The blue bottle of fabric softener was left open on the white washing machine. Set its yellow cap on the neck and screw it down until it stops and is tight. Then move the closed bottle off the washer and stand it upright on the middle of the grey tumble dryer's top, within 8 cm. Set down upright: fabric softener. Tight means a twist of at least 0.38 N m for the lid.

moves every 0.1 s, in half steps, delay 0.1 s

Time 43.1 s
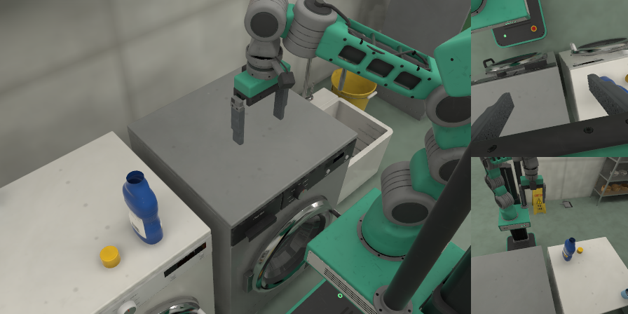C545 R516660433500600500426500433110e603622418

hold
R500494500
R500480500e500482500
R500462500e500464500
R500448500e500452500
R500444500e497452501
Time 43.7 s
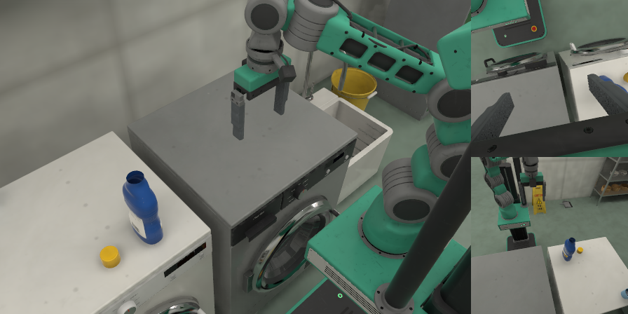C545 R516655433500600500426500433110e602619418

R500448500e497454501
R500458500e500454500
R502472501e506460499
hold
hold
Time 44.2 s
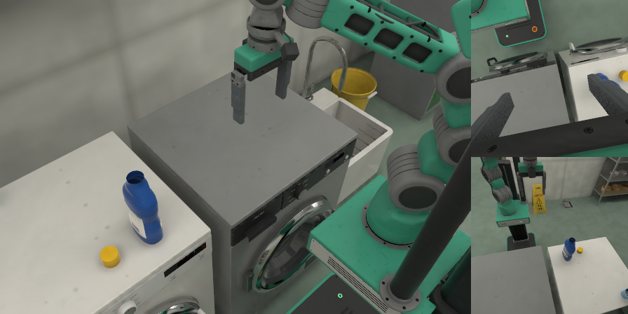C545 R516645433500600500426500433110e602608418

hold
hold
R500500500
R496502499
R478514500502500508500
R454528500503498517500
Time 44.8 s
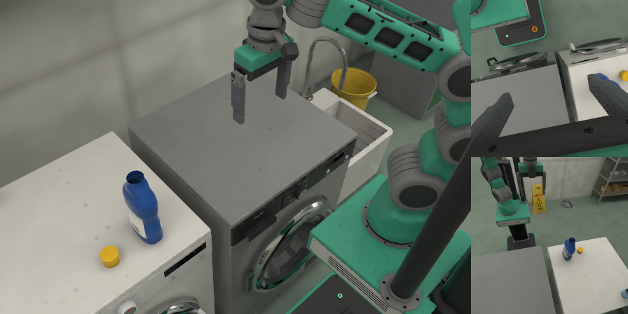C545 R516645433500600500426500433110e603607418

R427544504504496527500
R405558505505496532500
R395566505506494538500e503502499
R394568503508490542500e506502499
R397570502509482543500e508504498
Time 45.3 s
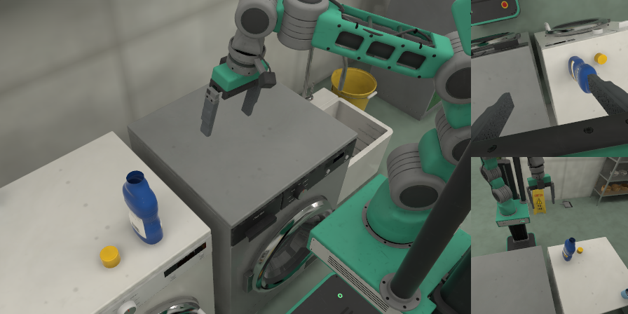C545 R496658433477597503430485430110e602608418

R398574500512476542500
R397576498518468541500
R404574495523462540500
R415574493530458538500
R425570492534456535500
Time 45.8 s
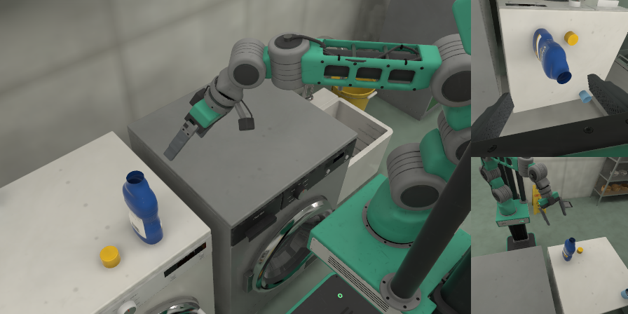C545 R474674433449586505451477416110e600610418

R437566493536458532500
R447558495537460528500
R460544499530470520500
R471530500523478516500
R486516500
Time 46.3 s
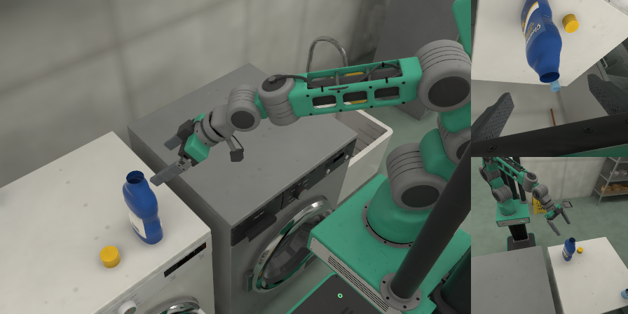C545 R459690432429570507487496401110e596613419

hold
hold
hold
R492508502502500508495
R486516503501500516484
R479528503503500524500
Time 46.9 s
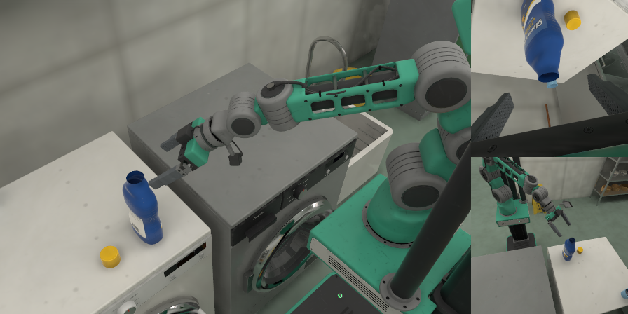C545 R457691432425566507490500400110e595614419

R475530505503500531473
R469538506504500537500
R464540507504500537476
R454538507503500531500
R443534509502500526490
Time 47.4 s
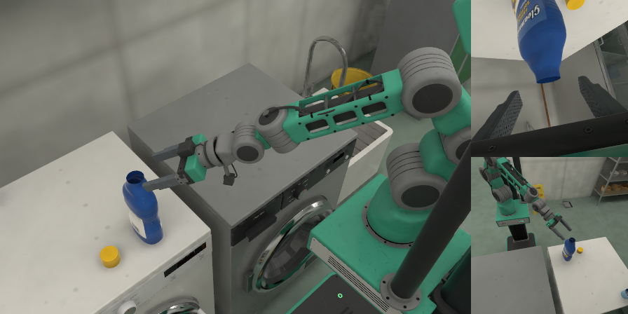C545 R450699433412546509490500400080e589618419

R441526508500500517500
R445522506500500510500
R456514504501500506500
R467510502
R482504502
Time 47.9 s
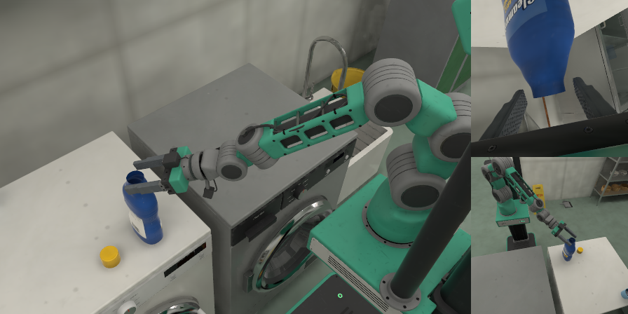C545 R438705435407535509490500400070e575625421

R492500502500500500503
hold
R500500500500500500460
R500500500500500500460
R500500500500500500460
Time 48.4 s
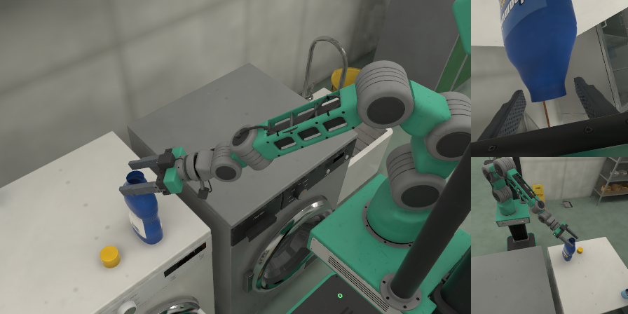C545 R435706435407534509490500400073e572626421

R500500500500500500460
R500500500500500500462
hold
hold
hold
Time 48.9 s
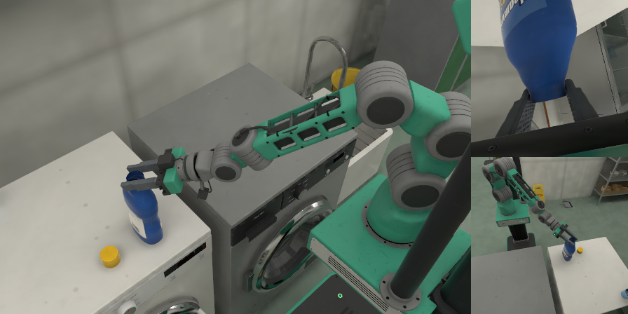C545 R435706435407535509490500400044e572626421

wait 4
R500490500
R500482500
R500474500
R499470502
R499476502
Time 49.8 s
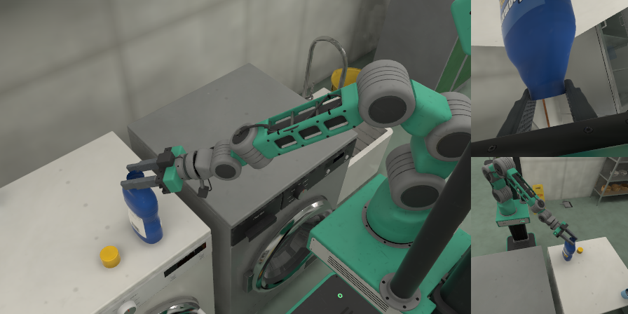C545 R435704435407535509490500400043e573626421

R502484501
hold
hold
hold
hold
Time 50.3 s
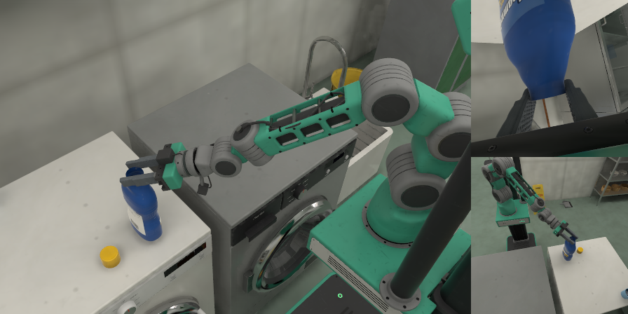C545 R435702435407535509490500400043e574625421

R517496504
R535494509499502502500
R555494516500504500500
R561494517500504500500
R559498516500504500500
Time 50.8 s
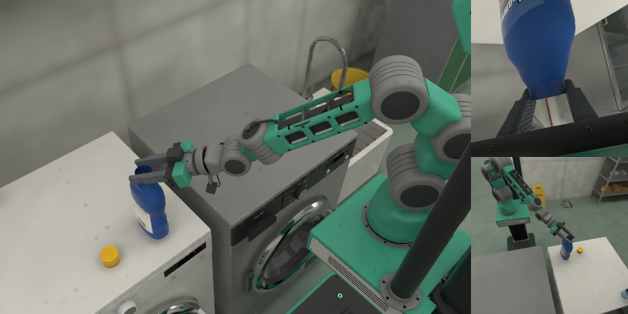C545 R442702437407535510489500401043e578623421

R550500512500504500500
R533504508
R519510504
R508514503
R503514502
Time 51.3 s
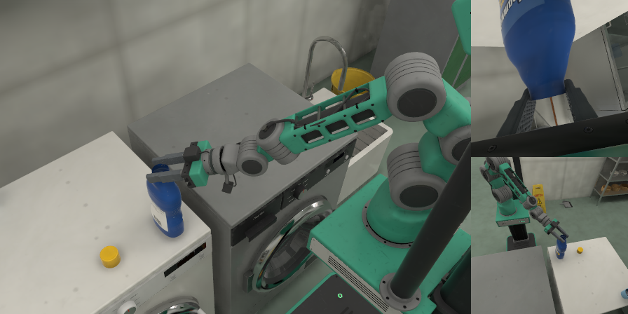C545 R451703439407535512487500401043e585621420

R502512501
R503510499
R504510498
hold
hold
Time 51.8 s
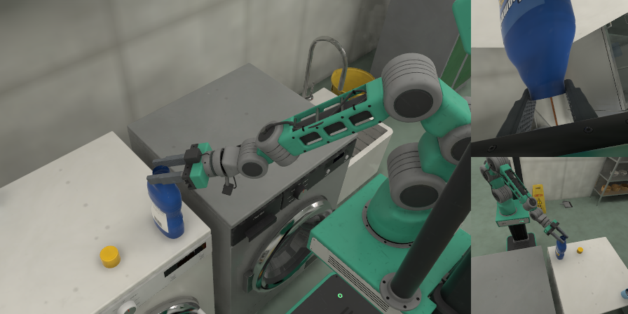C545 R451705440407534512487500401043e584622421

R500498500500500500500
hold
hold
hold
hold
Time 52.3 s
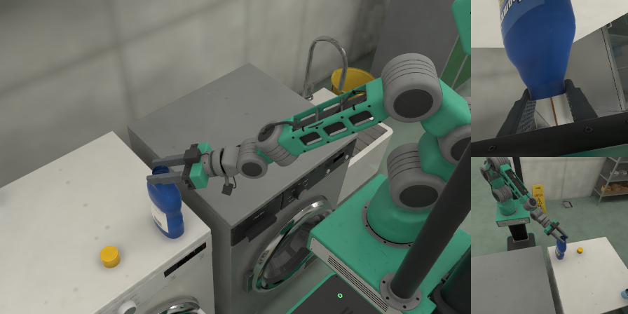C545 R451705440407534512487500401043e584622421

hold
hold
hold
R502496501500500500523
R500500500
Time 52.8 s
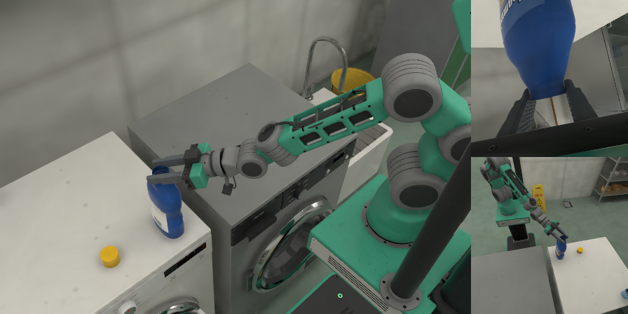C545 R451705440407534512487500401043e584622421

hold
hold
hold
hold
R502500501500500500506
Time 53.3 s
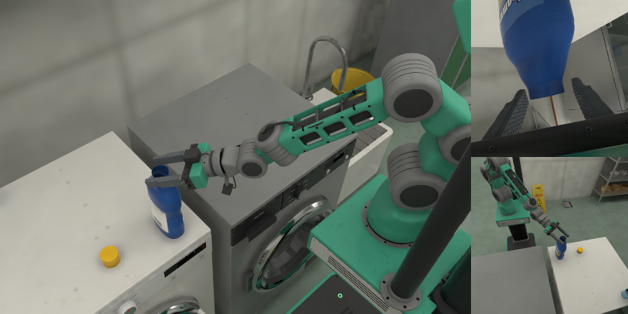C545 R450705440407534512487500401066e584622421

R503492499499500494500
R506476502498500489510
R506450499497500479500
R502422497495500468500
R484434477494496459500
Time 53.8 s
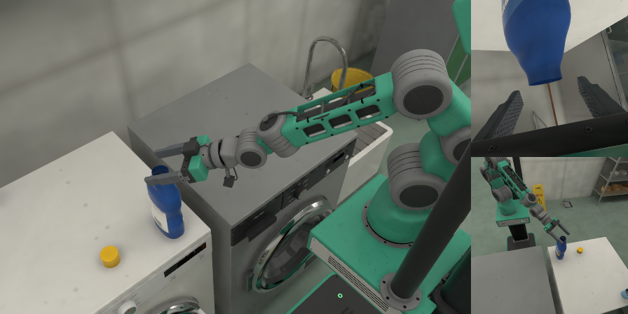C545 R451699440410543512487500401081e588619420

R458474452494492452500
R436526434495488451500
R424546426497486454497
R429560427498486457507
R434568430499488458505
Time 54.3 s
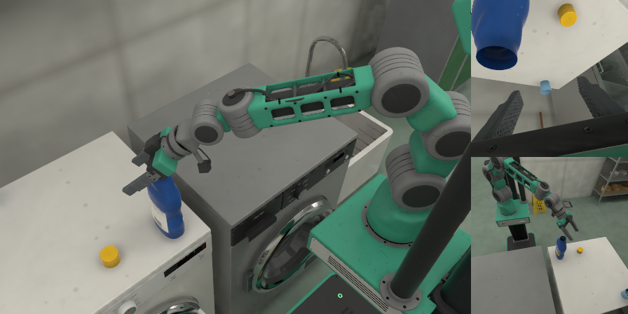C545 R441697429429571504493500400081e576618419

R440580439498488460500
R447592447500490461500
R458604459499492466500
R468610466499494470500
R480616476500496476500
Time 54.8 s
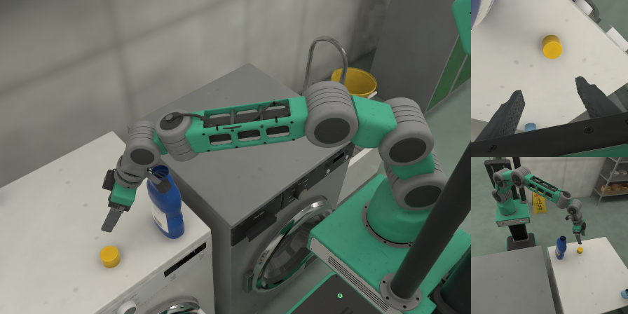C545 R427717414456590499502500400076e547635417

R489614488501498481500
R499598494500500486500
R501572498500500490500
R502542501
hold
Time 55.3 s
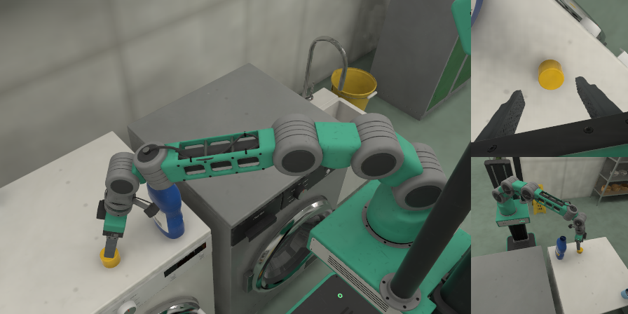C545 R424742411472596498504499400076e534655415

R500504500500500500500
hold
R500500500
R500502500500500500503
R496516499
R489534495500500500495
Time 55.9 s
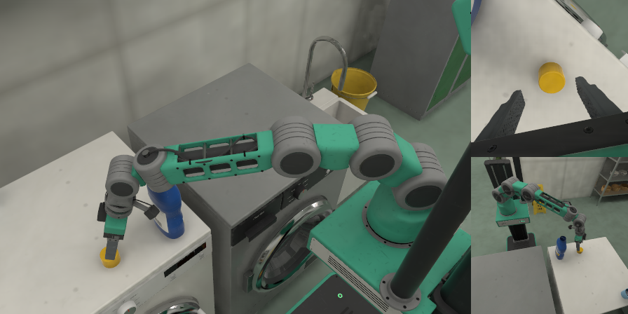C545 R424743411473596498504499400076e533656415

R482554495
R479562495500500500490
R482558498
R485550497501500503489
R488540499
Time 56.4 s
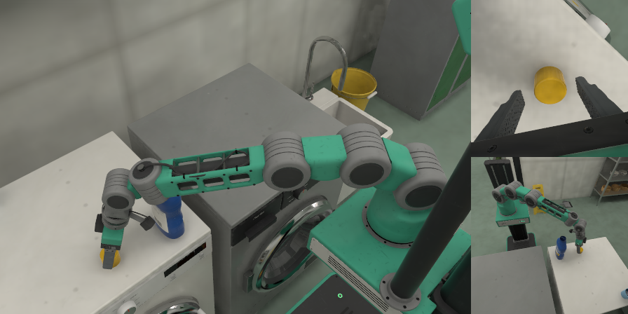C545 R421754410473596498504499400077e529668415

R493530500
R494518501500500500500
hold
hold
R502500501500500500460
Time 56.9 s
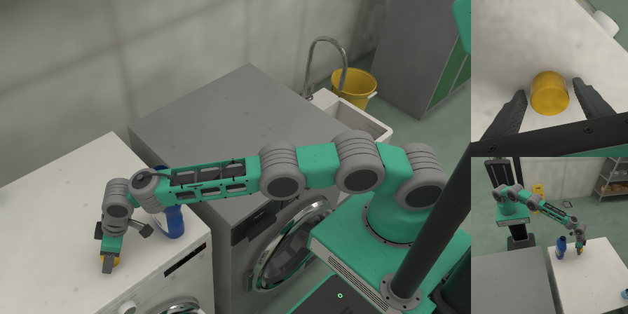C545 R419761410473596499504500400068e528674414

hold
hold
R500500500
hold
hold
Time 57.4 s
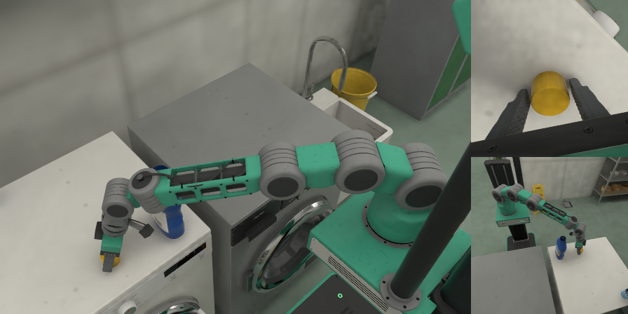C545 R419761410473596499504500400055e528674415

hold
hold
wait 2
R503480499
R507460500
R513436499
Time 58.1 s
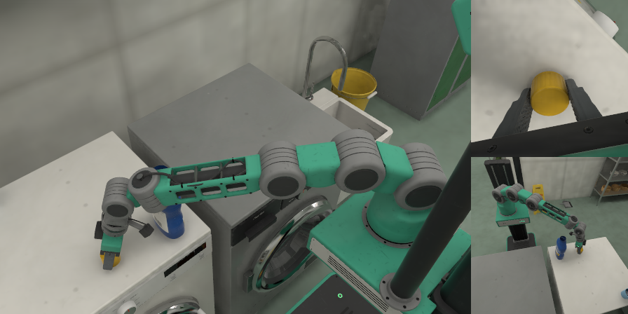C545 R419760410472596499504500400049e528673415

R517424500
R520406499
R522392500
R522384500
R523380501
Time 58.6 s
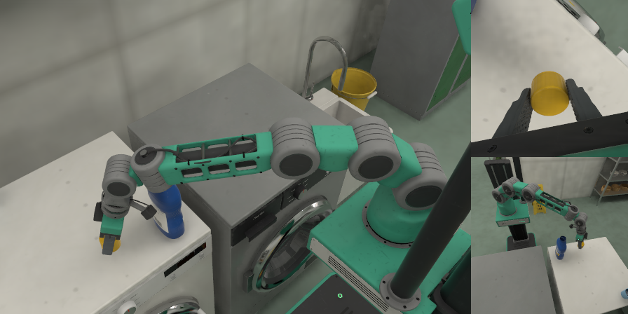C545 R423741410472596499504500400049e533657415

R525382503
R525378505
R529380508
R529382510
R539390522499502497500
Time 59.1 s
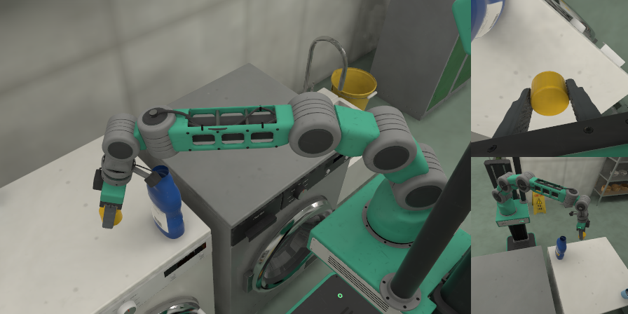C545 R429710411472596499504500400049e540641415

R547400537499506497500
R558414557500510500500
R567432572500512500500
R574454582501514498500
R573476584499516497500
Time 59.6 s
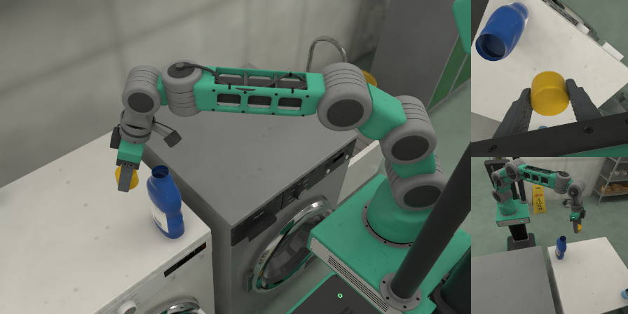C545 R442689423471596500497499400049e553626419

R565494576499514497500
R554502563501512498500
R540504547501510498500
R527502531501508498500
R514500515
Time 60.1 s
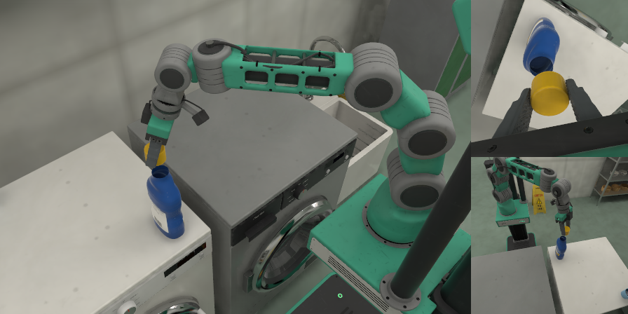C545 R455688438472596503487499401049e565618423

hold
hold
hold
R499502502
R497506501
R496510502
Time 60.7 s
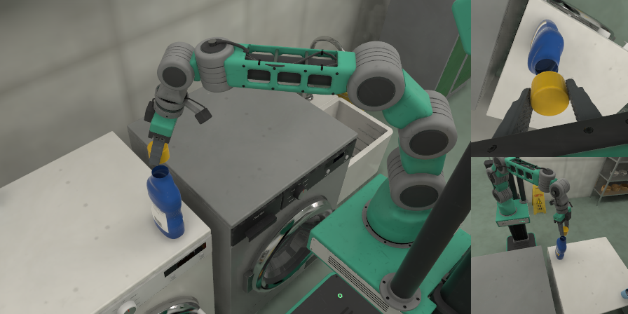C545 R456688439473596503486500401049e567617423

R497512501
R497512501
R497512501
R497512501
R499512502
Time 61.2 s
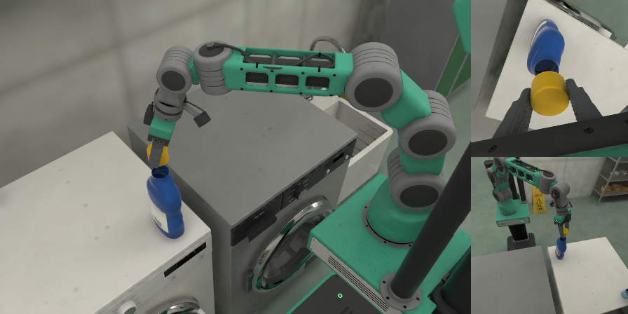C545 R455690439473596503486500401049e566618423

R500514500
R500514500
R501514498
R500512500
R500510500
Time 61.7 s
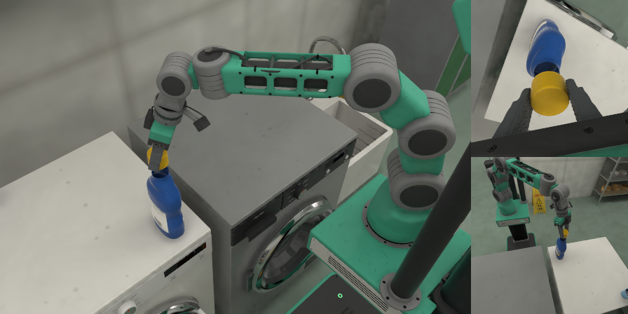C545 R455694439473596503486500401049e565618423

R499508502
R500506500
R501504498
R503502499
R502504501
